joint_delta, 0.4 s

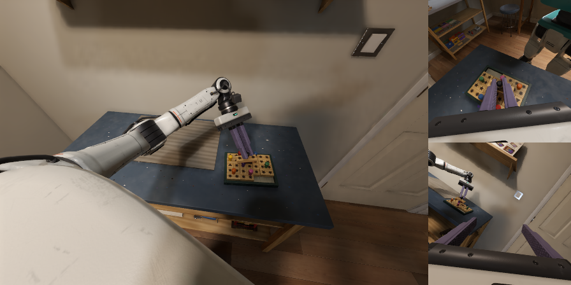R joints -37 22 66 121 -54 75 -87, 314 -398 244, 81 58 -7, 56 -72 40, 128. L joints 56 26 -38 60 -87 104 -88, 508 134 97, -30 -65 -70, -91 42 0, 16. Torso joints 354. Base. Head 33 46. Camera 138 44 525, 59 38 -71, 54 -84 0

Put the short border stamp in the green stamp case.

R500499499499500500499500 L516471461492511488497485 B500500500
